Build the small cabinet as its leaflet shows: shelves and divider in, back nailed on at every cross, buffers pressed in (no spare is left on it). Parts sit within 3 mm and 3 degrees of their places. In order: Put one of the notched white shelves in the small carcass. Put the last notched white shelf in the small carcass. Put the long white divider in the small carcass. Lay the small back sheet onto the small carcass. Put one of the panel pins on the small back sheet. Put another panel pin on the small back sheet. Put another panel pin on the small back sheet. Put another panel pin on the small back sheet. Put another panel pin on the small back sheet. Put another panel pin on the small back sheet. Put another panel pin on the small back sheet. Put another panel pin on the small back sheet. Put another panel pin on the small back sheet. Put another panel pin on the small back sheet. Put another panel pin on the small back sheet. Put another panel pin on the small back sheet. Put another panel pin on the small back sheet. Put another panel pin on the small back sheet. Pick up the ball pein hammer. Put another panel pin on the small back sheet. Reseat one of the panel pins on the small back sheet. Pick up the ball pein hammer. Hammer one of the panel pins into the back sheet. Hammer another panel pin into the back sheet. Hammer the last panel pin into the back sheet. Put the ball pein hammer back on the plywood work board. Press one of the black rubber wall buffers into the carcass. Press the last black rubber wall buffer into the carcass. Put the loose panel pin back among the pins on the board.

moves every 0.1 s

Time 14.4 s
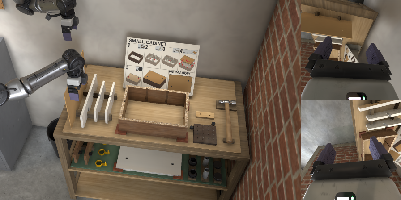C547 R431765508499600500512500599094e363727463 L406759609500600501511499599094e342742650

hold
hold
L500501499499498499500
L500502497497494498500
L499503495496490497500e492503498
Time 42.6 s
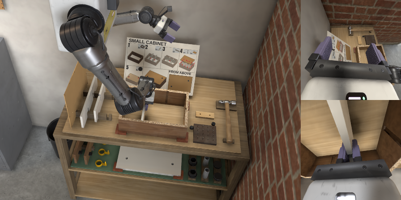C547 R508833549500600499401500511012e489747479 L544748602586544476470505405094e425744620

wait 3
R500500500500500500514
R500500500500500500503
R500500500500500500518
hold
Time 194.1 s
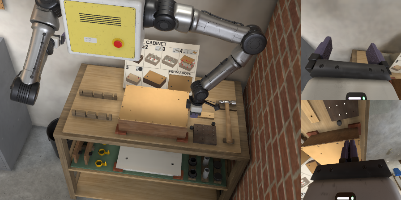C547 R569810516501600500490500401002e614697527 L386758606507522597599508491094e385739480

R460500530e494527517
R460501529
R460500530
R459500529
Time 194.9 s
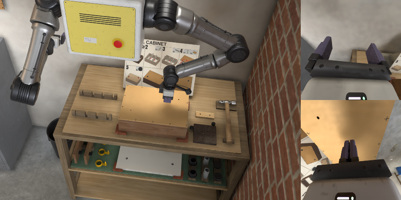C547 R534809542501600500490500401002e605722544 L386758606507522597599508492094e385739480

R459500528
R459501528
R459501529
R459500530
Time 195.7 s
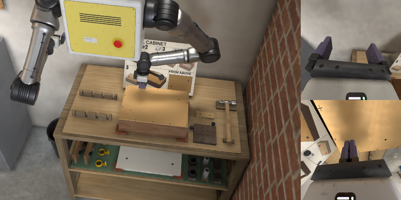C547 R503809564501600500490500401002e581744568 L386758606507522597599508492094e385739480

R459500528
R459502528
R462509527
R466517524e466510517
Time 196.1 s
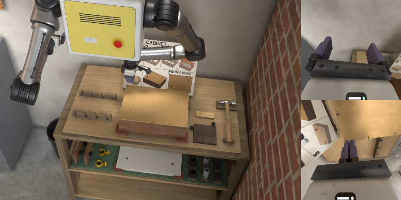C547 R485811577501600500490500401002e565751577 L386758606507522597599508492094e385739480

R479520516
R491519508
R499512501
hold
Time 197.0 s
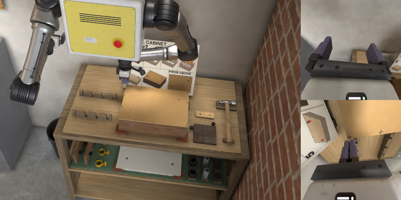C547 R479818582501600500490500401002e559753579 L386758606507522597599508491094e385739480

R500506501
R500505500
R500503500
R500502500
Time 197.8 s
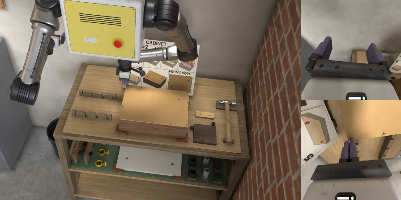C547 R479820582501600500490500401002e558753579 L386758606507522597599508491094e385739480

R501506499
hold
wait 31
R502507499
R502508499
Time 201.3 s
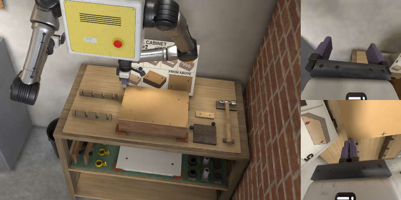C547 R479820582501600500490500401002e558753579 L386758606507522597599508491094e385739480

hold
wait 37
R500505499
R500504499
R499503500
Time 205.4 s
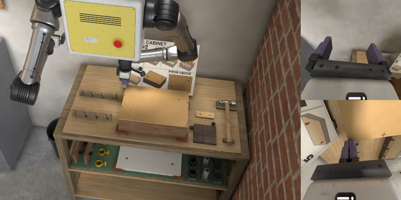C547 R479821582501600500490500401002e558753579 L386758606507522597599508491094e385739480

R499502500
hold
R499501500
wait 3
R499501500500500500515
R499501500500500500510
hold
R499501500
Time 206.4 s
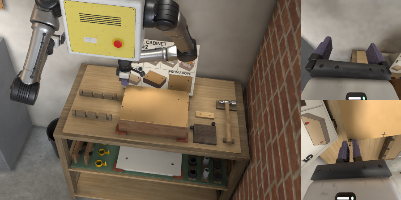C547 R479821582501600500490500401017e558754579 L386758606507522597599508491094e385739480

hold
hold
hold
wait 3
R501490500
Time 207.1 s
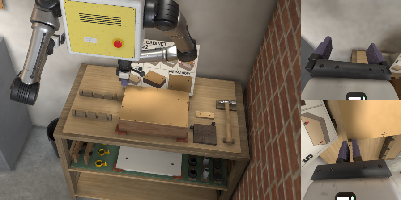C547 R479821582501600500490500401012e558754579 L386758606507522597599508491094e385739480

R503480499
R514477492
R527482483
R537491476
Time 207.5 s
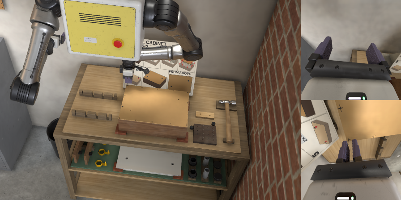C547 R484813579501600500490500401012e565751577 L386758606507522597599508491094e385739480

R541497475e538486482
R541500474
R540500473
R540501472
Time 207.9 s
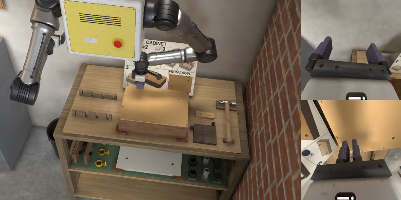C547 R502812567501600500490500401012e580745569 L386758606507522597599508491094e385739480

R541501473
R542500474
R542500474
R541500474e530472475
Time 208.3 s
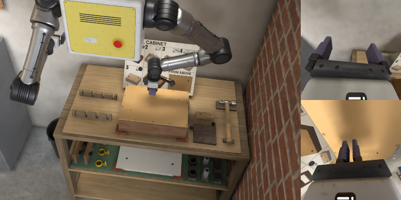C547 R517813557501600500490500401012e593736557 L386758606507522597599508491094e385739480

R541501473
R542501474
R542500474
R542499474
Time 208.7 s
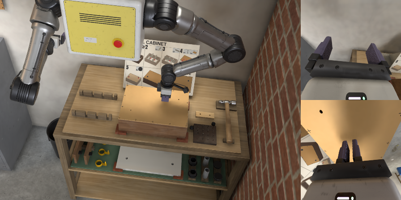C547 R536813545501600500490500401012e604724546 L386758606507522597599508491094e385738480

R542500473500500500504
R541500473
R540500474
R541500474
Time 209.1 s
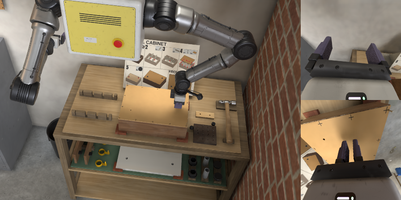C547 R553813534501600500490500401016e611711536 L386758606507522597599508491094e385738480

R542500473
R542500473500501500497
R540501474
R537507476500500500500
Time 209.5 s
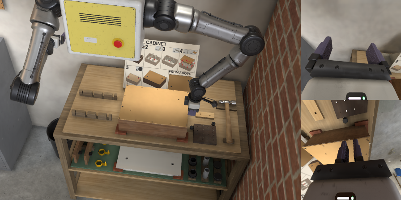C547 R569813523501600500489500401016e614699529 L386758606507522597599508491094e385738480

R533514478
R522528486
R512539493e492531510
R503547499
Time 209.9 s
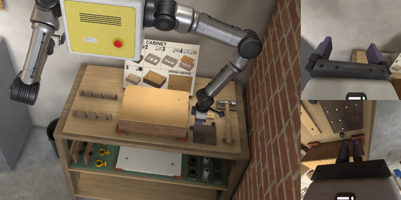C547 R578825518500600500489500401013e613704529 L386758606507522597599508492094e385738480

R501546501
R499538499
R499526499
R500514500
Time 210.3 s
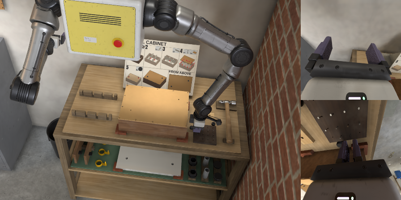C547 R577839518500600500489500401013e607718532 L386758606507522597599508491094e385738480

hold
hold
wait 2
R499505500500500500503
R499510500500500500497
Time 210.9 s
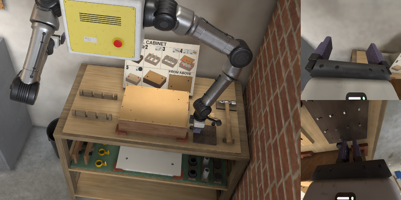C547 R577841517501600500489500401013e607719532 L386758606507522597599508491094e385738480

R499514500
R500514500
R500512500
R500509499
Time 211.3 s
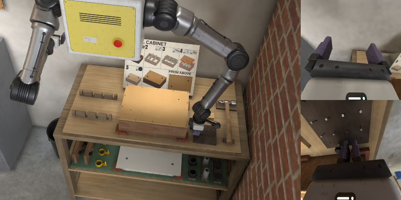C547 R577846518501600500489500401010e604724532 L386758606507522597599508491094e385738480

hold
R500502500
hold
R500501500500500500490
R500500500
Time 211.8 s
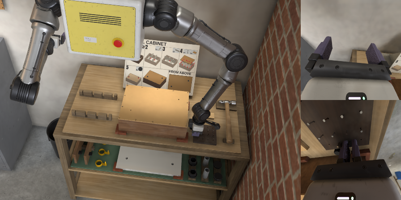C547 R577848517501600500489500401010e603725532 L386758606507522597599508491094e385738480

hold
hold
hold
hold
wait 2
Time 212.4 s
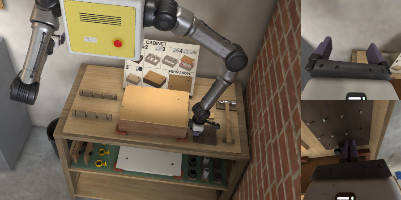C547 R577847517501600500489500401002e604725532 L386758606507522597599508491094e385738480

R500489500
R500477500
R501464500
R500457500
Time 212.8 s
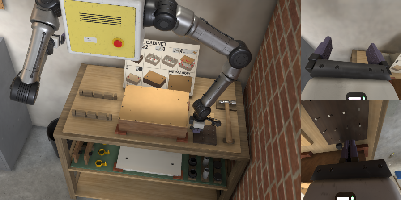C547 R577839517501600500489500401002e607718531 L386758606507522597599508491094e385738480

R500453500
R499452501
R496452501
R491455504
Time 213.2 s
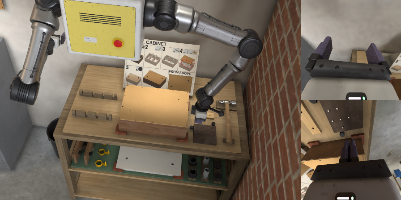C547 R577820518501600500489500401002e613701528 L386758606507522597599508491094e385738480

R479466509
R468479514
R459491518
R455498519e495526515
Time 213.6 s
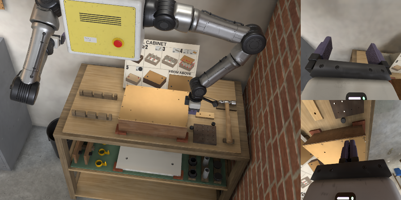C547 R565809523501600500489500401002e614697528 L386758606507522597599508491094e385738480

R454500519
R455500520
R455500519
R455501519
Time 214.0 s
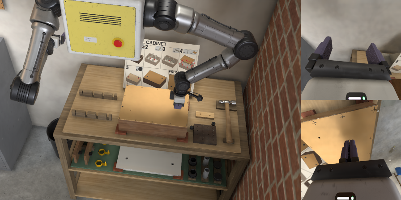C547 R549809530501600500489500401002e610711535 L386758606507522597599508492094e385738480

R454501520
R454500520e479540524
R455500519
R456500520
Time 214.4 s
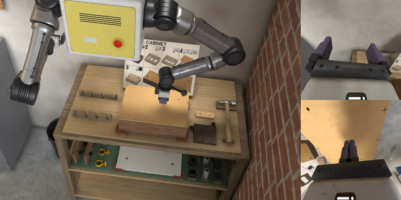C547 R531809538501600500489500401002e602727544 L386758606507522597599508492094e385739480

R455500520
R454500520
R454501520e465534525
R455501519
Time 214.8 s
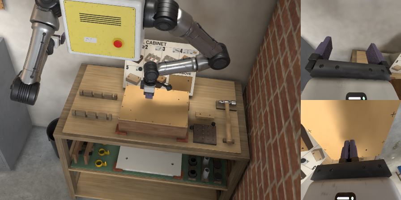C547 R510810547501600500489500401002e589742553 L386758606507522597599508492094e385739480

R455500520
R456500519
R456500519
R456502519
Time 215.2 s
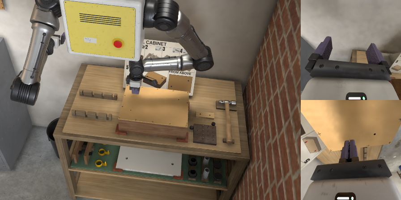C547 R492810555501600500489500401002e573753562 L386758606507522597599508492094e385739480

R457508518e459517518
R462516516
R476520511
R490519504
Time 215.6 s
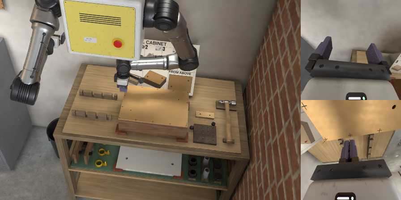C547 R478814562501600500489500401002e558759567 L386758606507522597599508492094e385739480

R499511500
R501504500
hold
hold
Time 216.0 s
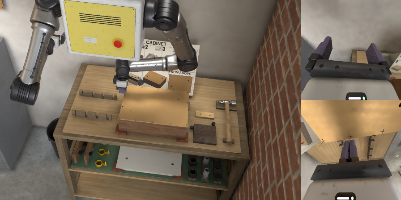C547 R477818562501600500489500401002e558759567 L386758606507522597599508491094e385739480

R500500500
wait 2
R500503500
R500505500
R499505499
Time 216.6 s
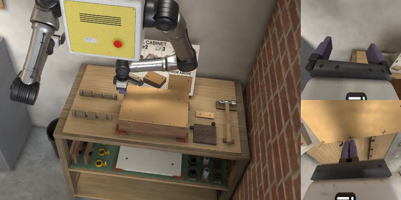C547 R477819562501600500489500401002e558759567 L386758606507522597599508491094e385739480

R499504499
hold
R500501500
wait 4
R500501500
R501502500
hold
R501503500
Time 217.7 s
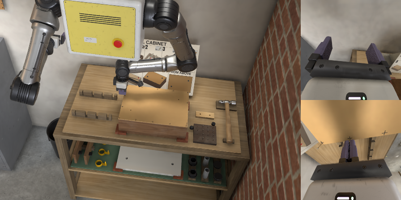C547 R476820562501600500489500401002e557760566 L386758606507522597599508491094e385739480

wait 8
R501504499
hold
R501505499
R501506499
R501507499
hold
R502507499
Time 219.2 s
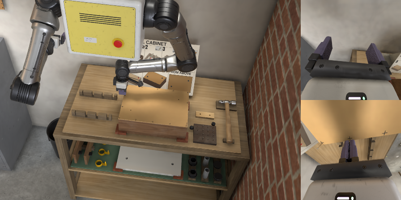C547 R476820562501600500489500401002e557760566 L386758606507522597599508491094e385739480

hold
hold
R501507499
hold
hold
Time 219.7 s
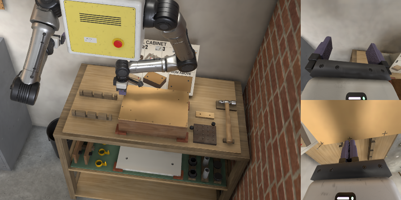C547 R476821562501600500489500401002e557760566 L386758606507522597599508491094e385739480

hold
hold
hold
R500507499
hold
R500507498
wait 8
R500506499
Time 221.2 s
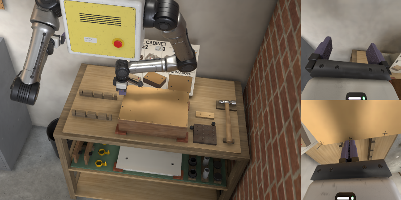C547 R476821562501600500489501401002e557760566 L386758606507522597599508491094e385739480

R499505499
R499504499
R499503499
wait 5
R499502500
R499501500499500501514
R499501500500500501510
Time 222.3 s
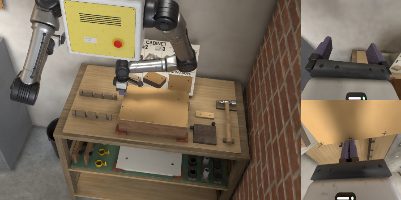C547 R476821562501600500489500401002e557760566 L386758606507522597599508491094e385739480

R499501500500500500500
hold
hold
hold
hold
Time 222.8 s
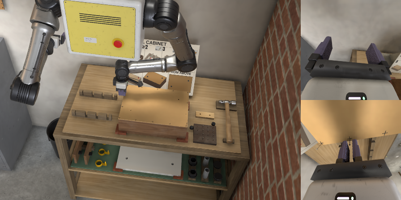C547 R476821562501600500489500401012e557760566 L386758606507522597599508491094e385739480

hold
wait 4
R500489500
R503478499500501500500
R515477496500504500500
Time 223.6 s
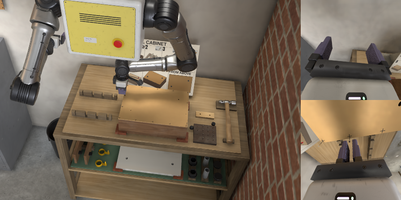C547 R476816562501600500489500401012e558759567 L386758606507522597599508491094e385739480

R530484491500507500500e530489491
R539492488500512500500
R540498487500516500500
R539501487500518500500
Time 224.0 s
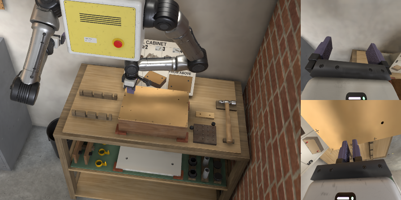C547 R490812558501600500474500404012e571754560 L386758606507522597599508491094e385739480

R540501487500518500500
R541501488500518500500
R540501488500518500500e534476477
R539501488500518500500
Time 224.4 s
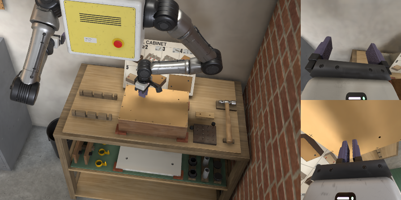C547 R506813552501600499450500413012e586746549 L386758606507522597599508491094e385739480

R539500488500518500500
R539500488500518500500
R539500488500518500500
R539500488500518500500
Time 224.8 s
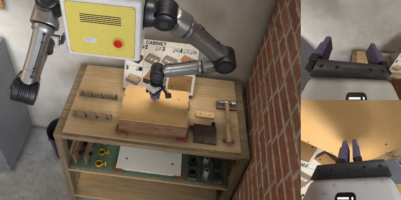C547 R520813548500600499432500427012e598734539 L386758606507522597599508491094e385739480

R540500488500518500504
R540500487500518500500
R540500486500518500500
R540500487500518500497
